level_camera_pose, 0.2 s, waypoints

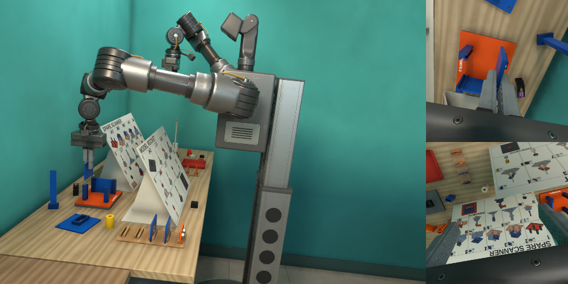R -173 103 1423, 0 100 0, -4 0 -100, 110. L -411 391 1116, 0 100 0, -100 0 3, 4. Base. Camera 546, 2 23 97, 99 -10 0
R457526606500600500496500400110 L397598529500600500400500503004 B500500500

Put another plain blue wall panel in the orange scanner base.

L395599538500600500400500503000
